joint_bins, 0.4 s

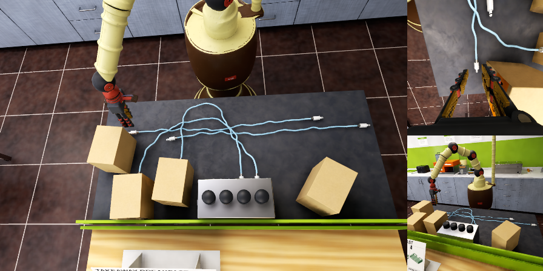R joints 60 22 33 85 5 34 37, 354 -529 123, 9 -6 -99, 98 -18 10, 36. Torso joints 259. Base. Camera 940 -188 1148, -38 -2 -93, 22 97 -11

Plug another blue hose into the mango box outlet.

126 141 132 121 129 117 129 70 128 128 128 128
